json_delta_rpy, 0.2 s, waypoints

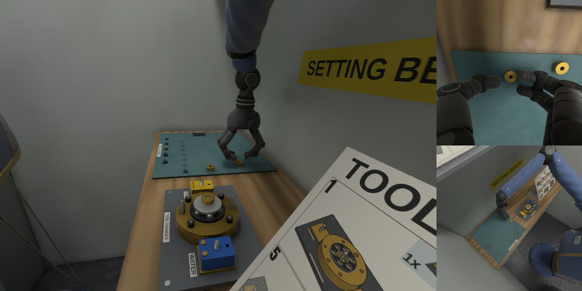R 794 -154 38, 0 0 -100, -94 35 0, 28, tips 0 -26 158, 15 25 160, -15 25 160. Camera 394 -649 328, 49 79 -37, 86 -51 5

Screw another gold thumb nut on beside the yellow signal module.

{"arm": {"position": {"x": -0.3, "y": 0.9, "z": -21.9}, "rotation": {"roll": 0.2, "pitch": -0.2, "yaw": -0.8}, "grip": 0.18, "thumb": {"thumb_x": 0.0, "thumb_y": -0.1, "thumb_z": 0.0}, "index": {"index_x": 0.0, "index_y": 0.1, "index_z": -0.1}, "middle": {"middle_x": 0.0, "middle_y": -0.4, "middle_z": -0.1}}}
